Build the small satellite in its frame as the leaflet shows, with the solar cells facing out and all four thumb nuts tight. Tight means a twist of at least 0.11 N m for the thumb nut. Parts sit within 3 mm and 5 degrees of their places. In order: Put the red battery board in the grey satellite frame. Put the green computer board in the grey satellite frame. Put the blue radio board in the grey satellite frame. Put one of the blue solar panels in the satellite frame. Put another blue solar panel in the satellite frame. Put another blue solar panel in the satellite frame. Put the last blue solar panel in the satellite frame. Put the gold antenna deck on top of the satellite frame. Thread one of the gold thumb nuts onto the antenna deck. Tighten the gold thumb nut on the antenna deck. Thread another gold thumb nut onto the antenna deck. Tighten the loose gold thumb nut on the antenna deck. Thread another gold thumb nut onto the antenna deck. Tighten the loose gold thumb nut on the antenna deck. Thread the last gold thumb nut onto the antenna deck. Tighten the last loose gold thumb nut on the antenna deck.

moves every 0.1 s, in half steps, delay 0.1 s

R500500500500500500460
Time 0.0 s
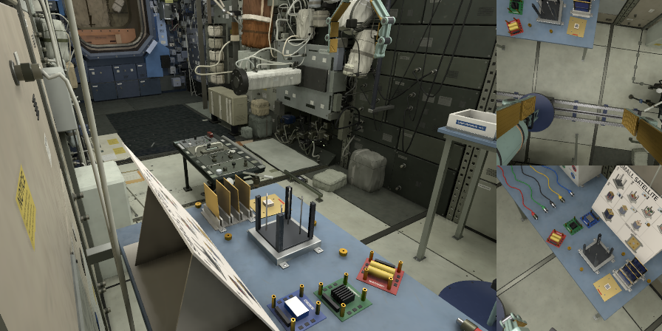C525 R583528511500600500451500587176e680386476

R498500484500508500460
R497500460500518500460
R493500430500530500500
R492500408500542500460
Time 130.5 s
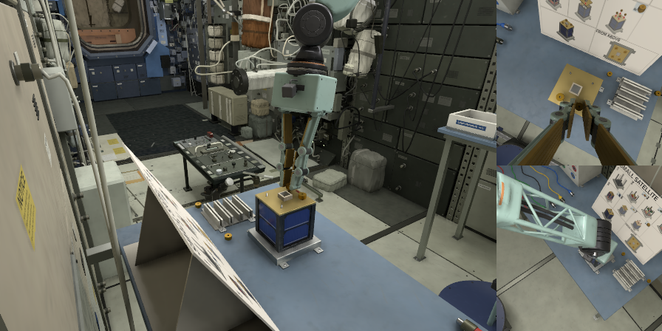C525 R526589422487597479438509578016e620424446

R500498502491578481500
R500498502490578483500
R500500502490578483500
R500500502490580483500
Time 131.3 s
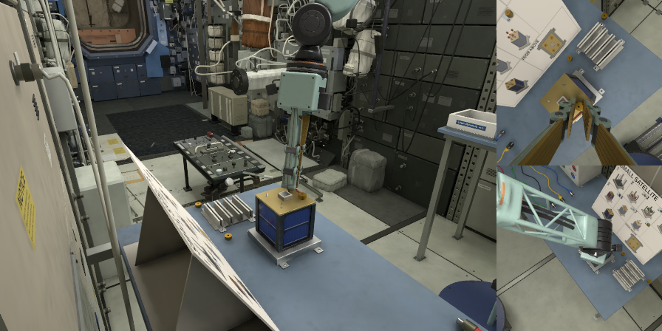C525 R526589422488597479553524581017e620424446

R500500502490578483500
R500500502492578483500
R500500502492578483500
R500502502490578483500
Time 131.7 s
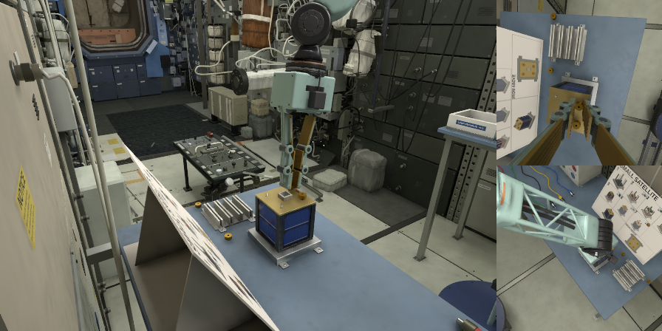C525 R526588422489597480595517528016e620424446

R500502502490578485500
R500502502492580483500
R500500502492580483500
R500500502490578483500
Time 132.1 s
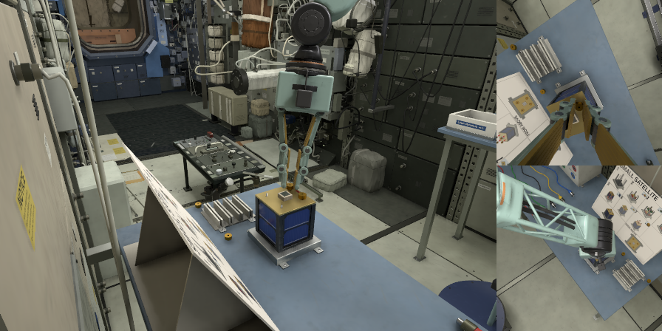C525 R526588422489597480597506475016e620424446

R500500502490578483500
R500500500492578483500
R500500500492578483500
R500500500490580483500
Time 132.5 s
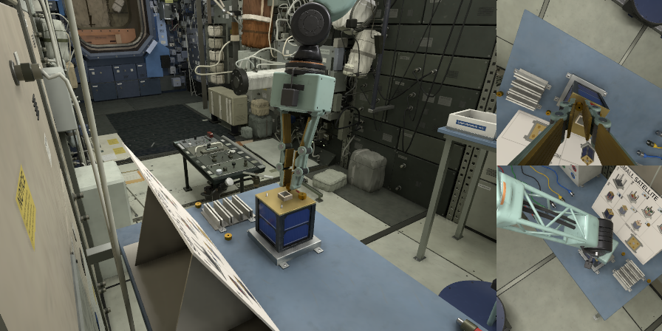C525 R526589422488597480560491420016e620424446

R500500502488578483500
R500500502490578483500
R500500502492578483500
R498500500494558487500
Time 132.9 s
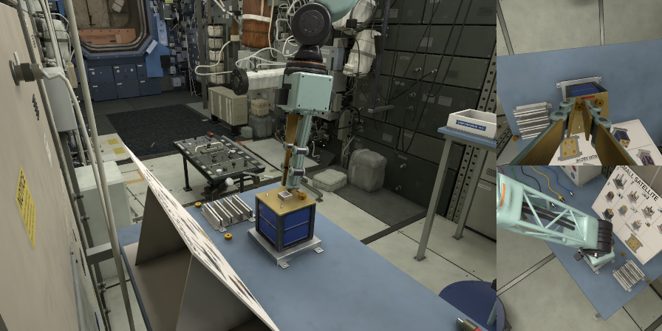C525 R526588422489597480505480402017e620424446

R498500500495524495500
hold
hold
R498502502502502500510
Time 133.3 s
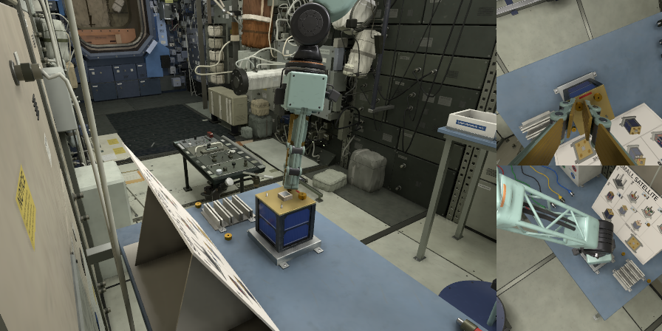C525 R526588422489597479499478402017e620424447

R498502502502502500508
hold
hold
hold
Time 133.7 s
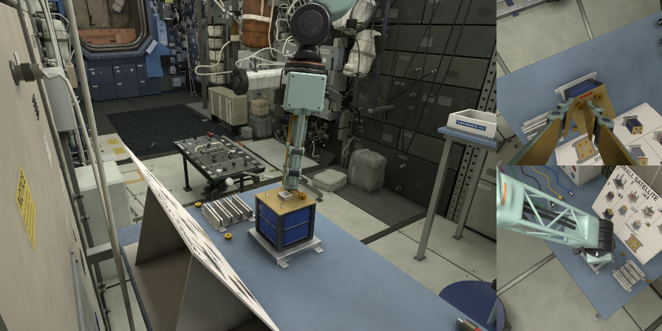C525 R525589423489597480498479402025e620425446

hold
R500498500500492502500
R502498500503462508500
R502498500508434515500
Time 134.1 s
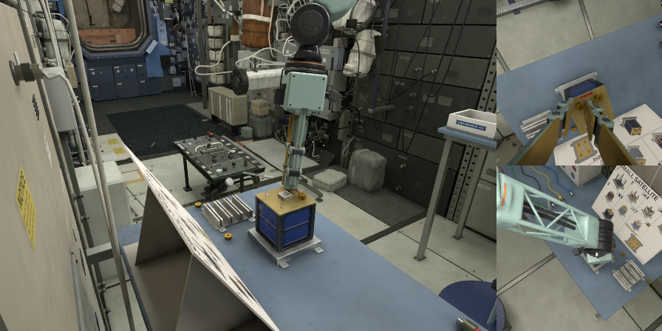C525 R526588423489597479518481403025e620424447

R500500500510422517500
R500500500510420517500
R500500500508420517500
R500500500508422517500
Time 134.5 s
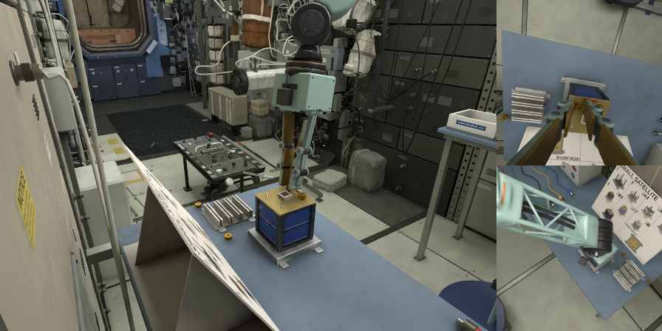C525 R526588423488597479572494431025e620424446

R500500500508422517500
R500500500510422517500
R500500500510422517500
R500500500508420515500
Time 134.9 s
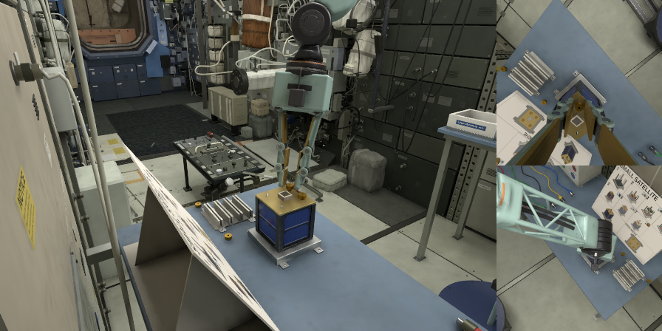C525 R526588423488597480597507477025e620424446

R500500500508420515500
R500500500510422517500
R500500500510422517500
R500500500508422517500
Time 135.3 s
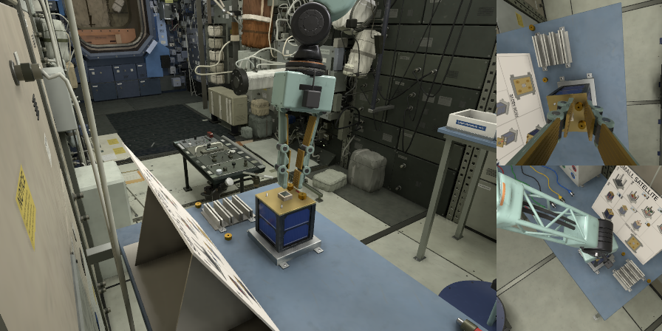C525 R526588423489597480591518537025e620424446

R500500500508422517500
R500500500508422517500
R500500500510420517500
R500500500510420517500
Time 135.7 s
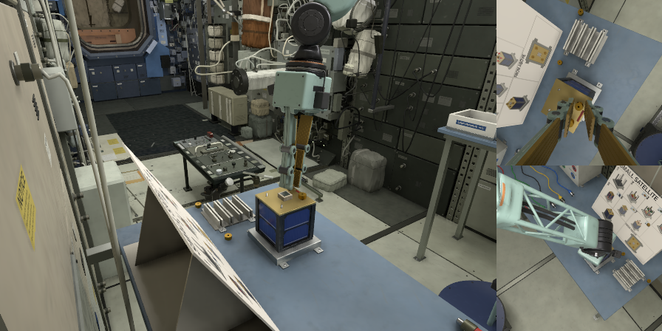C525 R526588423489597479550524583025e620424446

R500500498508422517500
R500502500508422517500
R500500502510422517500
R500498500510422517500
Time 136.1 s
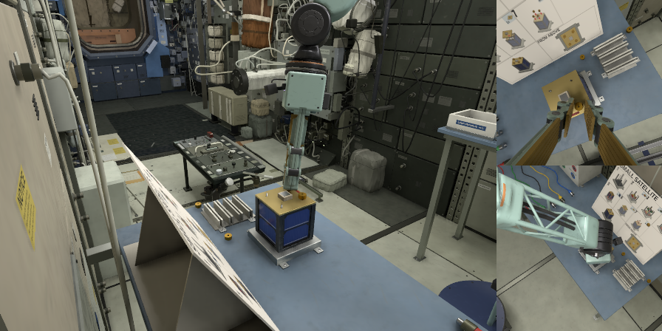C525 R526588423488597479491520598025e620424446

R500500500510422517500
R500502500508422517500
R500500500508422517500
R500500500510420517500
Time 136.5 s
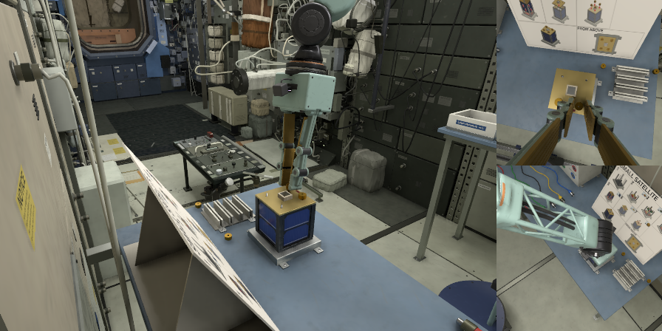C525 R526588423488597479435509576025e620424447

R500500500510420517500
R500500500510422517500
R500500500508422517500
R500500500508422515500
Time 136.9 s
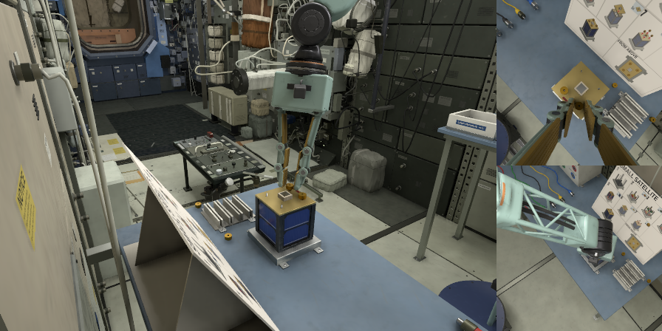C525 R526588423488597479403494525025e620424446

R500500500510422515500
R500500500510422517500
R500500500508422517500
R500502500508422517500
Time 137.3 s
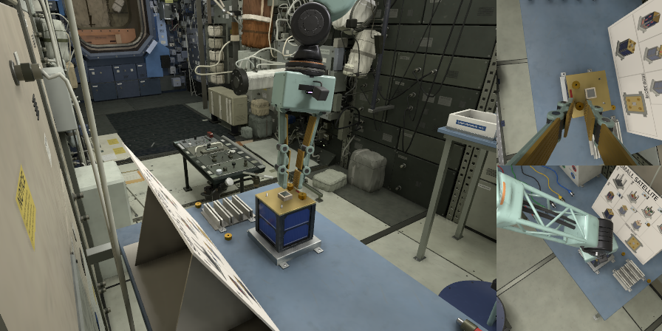C525 R526588423489597479411481458025e620424446

R500502500508424517500
R500500500506452511500
R500500500502484504500
R500500500500498500500
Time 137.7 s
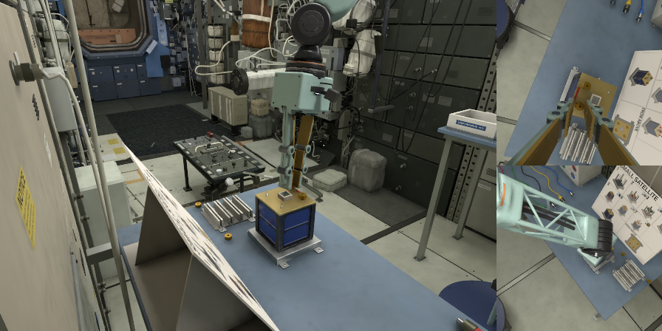C525 R526589423489597479429477433025e620424446

R500500500500500500488
hold
hold
hold
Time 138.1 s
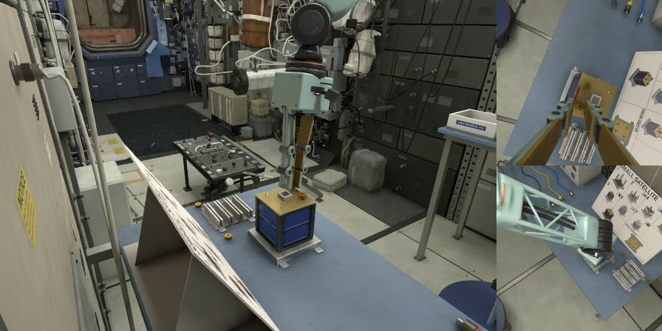C525 R525589422488597479429477433017e620424446

hold
hold
R502500500498504498500
R502500500495530493500
